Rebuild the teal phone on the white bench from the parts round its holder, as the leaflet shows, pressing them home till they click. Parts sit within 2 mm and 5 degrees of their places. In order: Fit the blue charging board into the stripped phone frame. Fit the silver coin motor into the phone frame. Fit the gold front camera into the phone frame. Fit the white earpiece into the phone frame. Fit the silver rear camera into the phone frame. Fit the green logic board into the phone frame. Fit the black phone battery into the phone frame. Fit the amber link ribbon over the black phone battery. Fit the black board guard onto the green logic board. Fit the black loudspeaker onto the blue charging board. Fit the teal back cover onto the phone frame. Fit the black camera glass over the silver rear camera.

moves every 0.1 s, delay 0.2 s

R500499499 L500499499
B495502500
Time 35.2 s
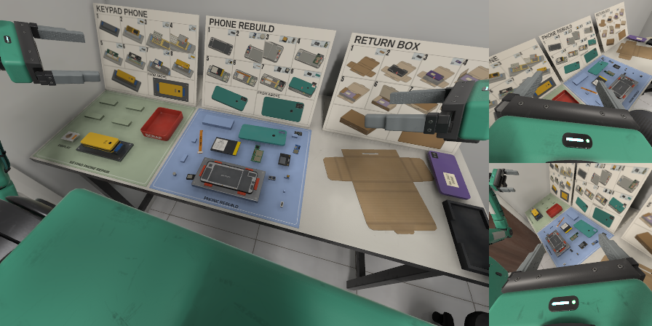C555 R558557324433549557571517569110e643598252 L417556365577535554547527416110e367614286

B483508500
L499498496 B469514500
R496497494 B459519500
B456520500
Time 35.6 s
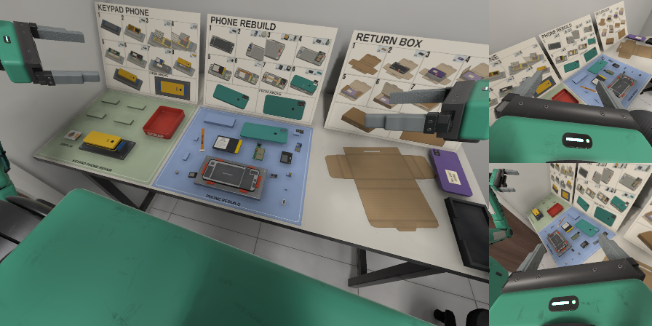C555 R557558324433549556571518569110e641598250 L417556365577535553547526416110e366614285

B461518500
B472513500
B486506500
hold
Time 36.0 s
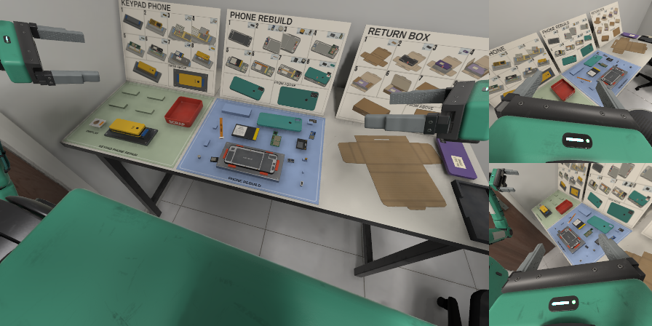C554 R558557324434549557571516569110e644598253 L417555365577534554547526416110e368615287

hold
hold
hold
hold
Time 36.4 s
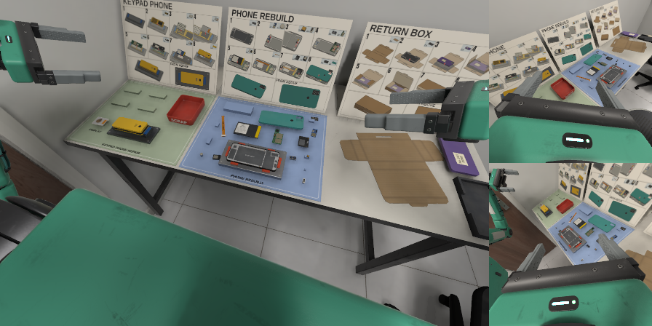C555 R558558324433549556571517569110e642598251 L417556366577535553547526416110e367614286

hold
hold
hold
hold
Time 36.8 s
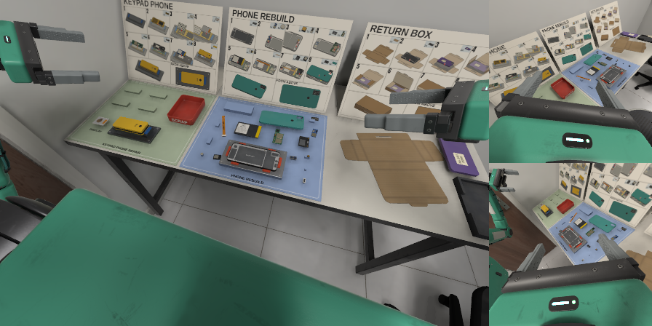C555 R558557324433549557571517569110e643598252 L417556365577535554547526416110e367614286

R501505505501498499460 L506505498499502501500
R502513513501497499460 L513512497498505502500
R504522524501494498460 L522521497497509502500
R505529532502492497468 L529529497495512503500
R506534537502491496500 L533535496494514504500
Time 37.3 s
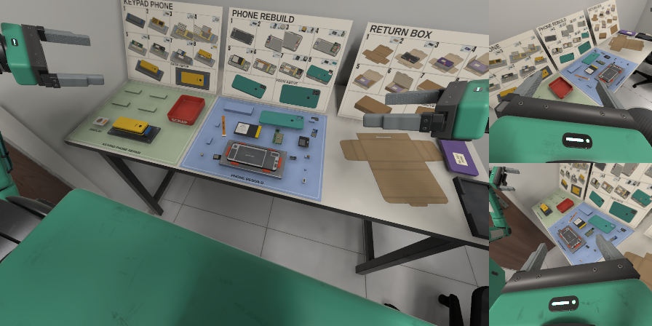C555 R558560327433549555569516570089e642600252 L420558365578536550544526414110e367615286

R506536539502491496500 L535537495494515505500
R505536539502491496500 L536537495494515505500
R506536539502490496500 L536537495494515505500
R506536539503490495500 L536537495494515504500
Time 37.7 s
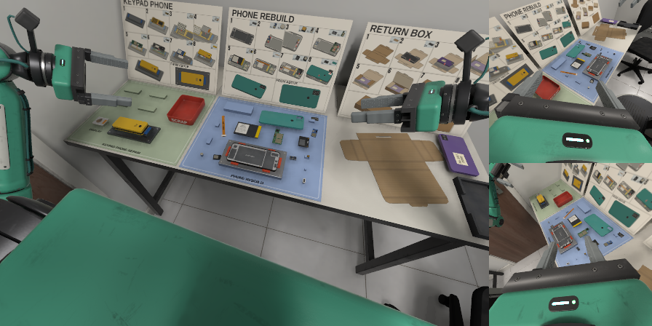C555 R560574342428551547560511579057e636605255 L433573364584544531524520405110e368616286

R506537539503491496500 L536537495494515504500
R506537539502492496500 L536537495494515504500
R506538537502492496500e480503524 L536536495494515505500
R505541533502494497500e480506520 L534534495495514504500e513502524
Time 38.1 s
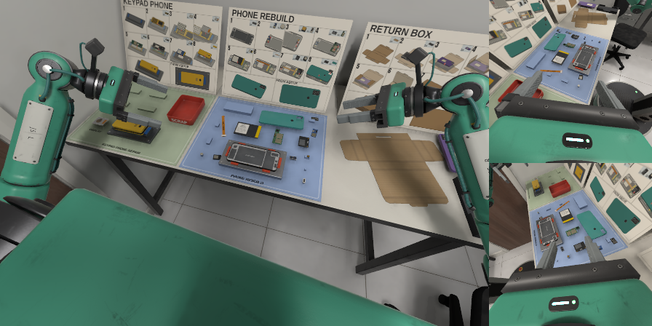C555 R563590360425554538548505588057e630608263 L449589362585552507501512401110e368614290

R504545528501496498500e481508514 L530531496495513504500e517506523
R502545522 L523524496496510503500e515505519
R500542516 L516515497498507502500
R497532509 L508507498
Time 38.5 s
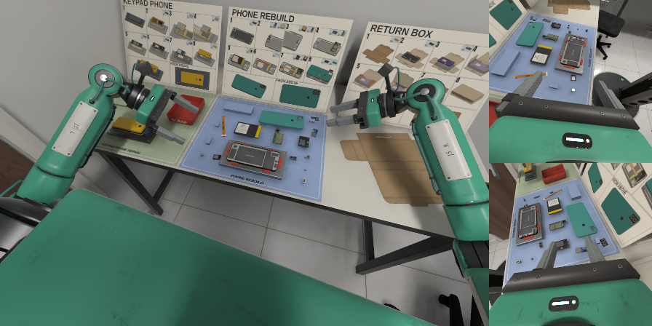C555 R565609375423556531539501592057e622610272 L463605360581556484479503402110e373615299

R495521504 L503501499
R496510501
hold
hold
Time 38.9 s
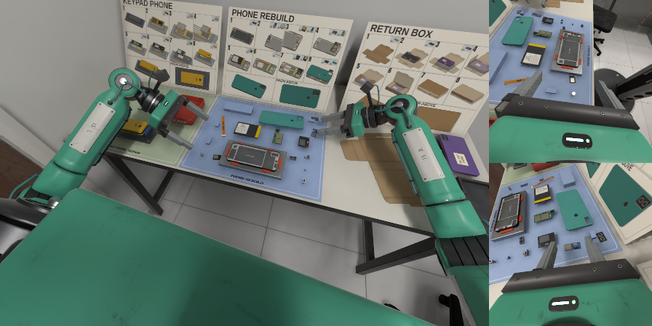C555 R563623380423556531539501592057e617614273 L468609360579557478473500404110e376616302

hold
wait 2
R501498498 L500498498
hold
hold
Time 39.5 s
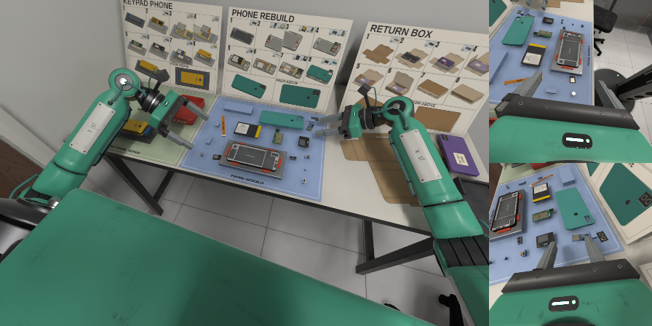C555 R563624380424556532539501592057e616614273 L468609360579557478473500404110e376616302

hold
R500491499500501500500 L495498500
R500484499499503499500 L490498501
R499484500496508498500 L487498502
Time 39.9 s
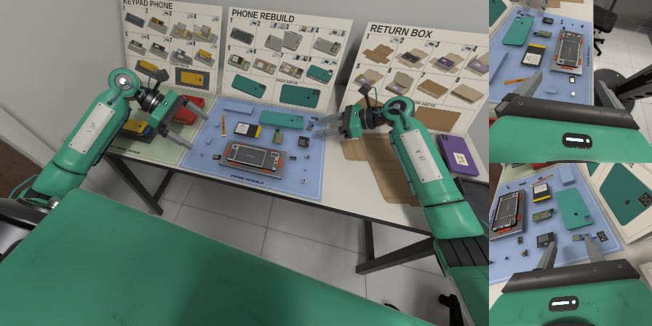C555 R563624380424556532539501592057e617614273 L467609359579557478473500404110e376616302

R498490501494513498500 L488498502
R498495501493516498500 L493498501
R499499501492516497477
R499500502492516497500 L500499499
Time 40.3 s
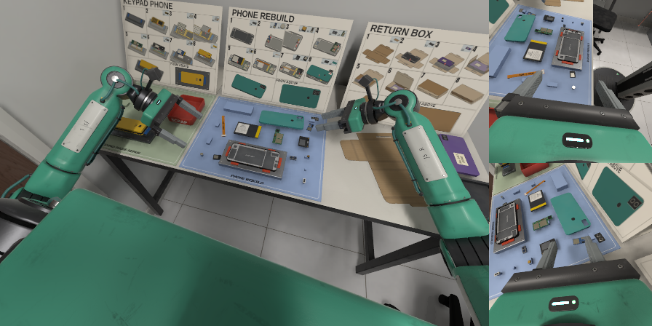C555 R562619380429560537549505587057e619612273 L463608361579557478473500404110e374614301

R498499502492516497500 L500499499
R498499501492516497500
R499499501492516497500
R499499501492516498500
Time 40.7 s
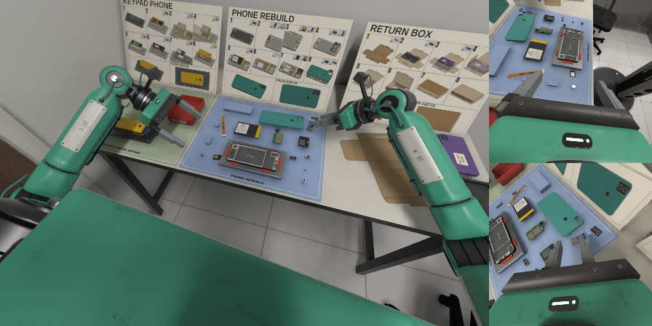C555 R561619382444569545571513569034e620611273 L462608361579557478473500404110e373614301

R498500501492516498500
R498500501493516497500e491499510
R499500501492516497500
R499500501492516497500
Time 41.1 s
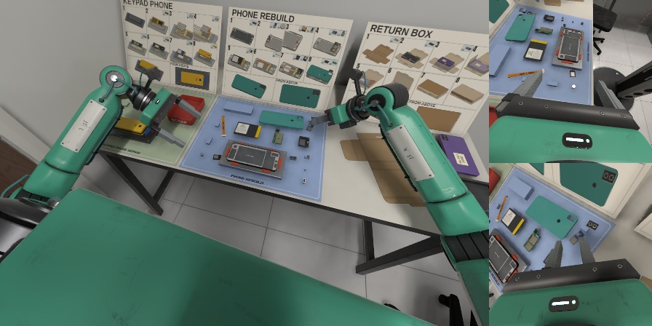C555 R561619383458577548586517549034e619609276 L462608361579557478473500404110e373614301

R499499501492516497500
R499499501492516497500
R499500501492516497500
R499500500492516497500
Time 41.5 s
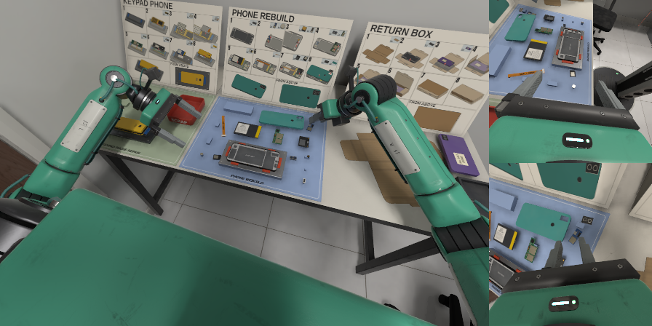C555 R560619384473584547595517524034e615608280 L462608361579557478473500404110e373614301

R499500500492516497500
R499499500492516497500
R499500500492516497500
R499500500492516497500
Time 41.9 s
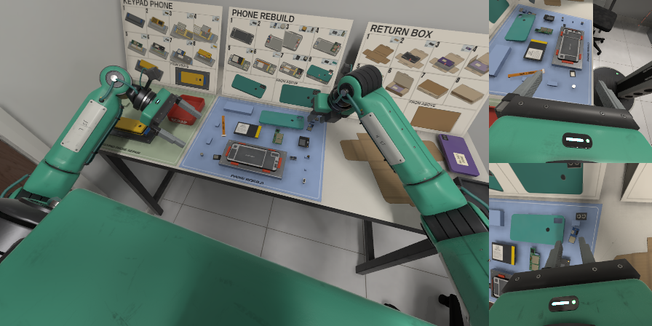C555 R560620384487590541599514499034e610605286 L462608361579557478473500404110e373614301

R498499500492516497500e487488516
R498499500492516497500e491482516
R499500500492516497500e493478516
R500505502493515497500e493479515
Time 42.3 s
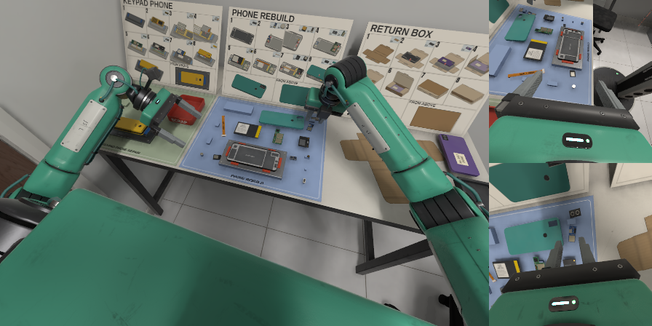C555 R559620385500595531596508474034e605601293 L462608361579557478473500404110e373614301

R502509503494513497500e493482513
R503513505496508499500e496487509
R503513505498503500500e497494504
R503508502
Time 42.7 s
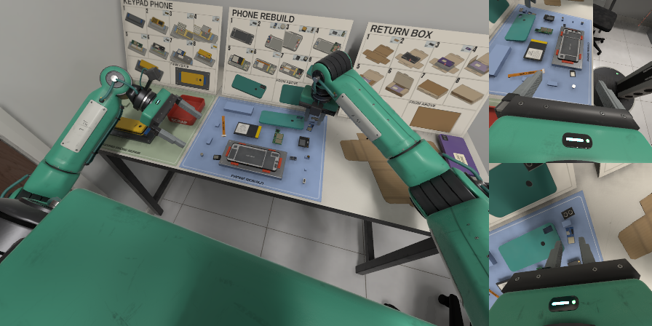C555 R559623386510597520589500454034e602593299 L462609361579557478473500404110e374614300

R501502500
hold
hold
R502505502500501500497
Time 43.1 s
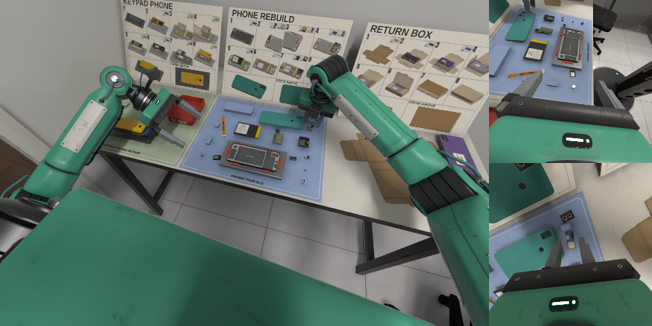C555 R560627388510598519588500452034e602592300 L462609361579557478473500404110e373614300

R503510504500501500496
R503512504
R503509503500500500497
hold
R501500500500500500497
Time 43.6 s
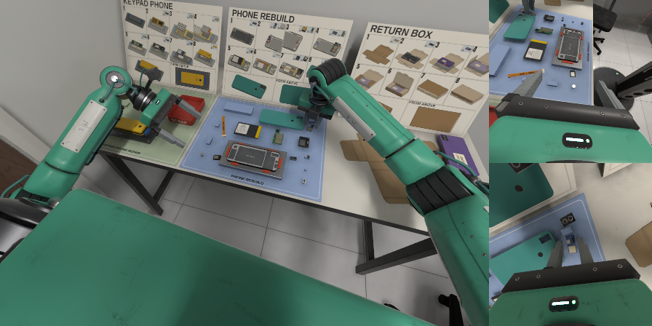C555 R560631389510598518588500452030e601592300 L462609361579557478473500404110e374614300

hold
R502500499500500500497
hold
R501500499500500500497
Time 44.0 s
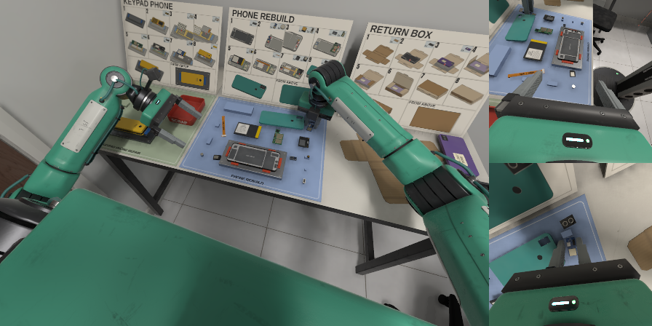C555 R561632390510598518588500452023e600593300 L462609361579557478473500404110e374614301

R501500499
R501500499500500500497
hold
hold
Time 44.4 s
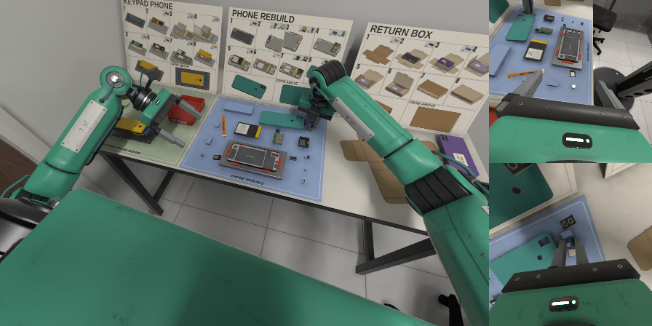C555 R561632390510598518588500452018e600592300 L462609361579557478473500404110e374614300

R501500498500500500496
R501500498500500500509
hold
R500500499
hold
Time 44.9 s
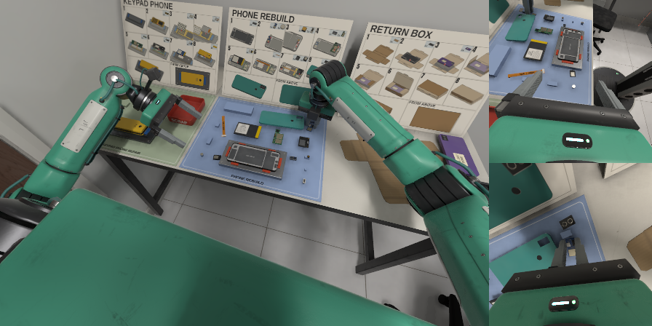C555 R561632390510598518588500452017e600593300 L462609361579557478473500404110e374614300

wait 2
R500493499
R500484499
R496474497
R490469493500499500500
R475475485500497500500
